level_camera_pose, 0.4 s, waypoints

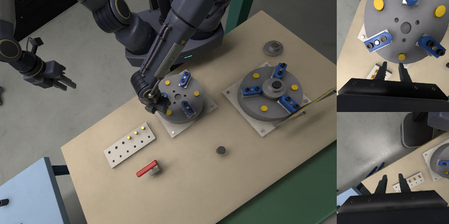R -483 471 273, 1 100 0, 99 -1 13, 32. L -157 634 209, -2 100 -5, 89 0 -45, 33. Base. Camera 763, -18 94 29, 98 19 0
R379618318501600500599499513032 L461659302498600495589500455033 B500500500

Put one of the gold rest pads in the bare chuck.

L436670289499600500589500455033
